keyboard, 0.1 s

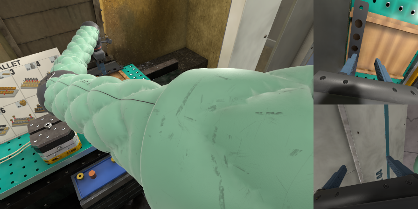R 514 844 406, -47 58 67, 36 81 -45, 110. L -316 542 836, 1 100 -1, 56 -1 -83, 50. Base. Camera 1568, -3 70 72, 100 4 0

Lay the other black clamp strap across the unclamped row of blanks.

L> a4 f4 w11
